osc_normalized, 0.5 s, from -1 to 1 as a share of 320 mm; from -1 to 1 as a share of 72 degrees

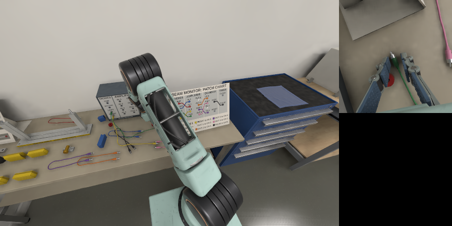R 536 61 29, -4 -36 -93, -99 11 0, 28. Base. Head -14 46. Camera -2 115 707, 68 -17 -72, -25 -97 0

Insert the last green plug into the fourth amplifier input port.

[-0.002, 0.005, -0.015, 0.000, 0.000, 0.000, 0.60, 0.000, 0.000, 0.000, 0.000, 0.000]
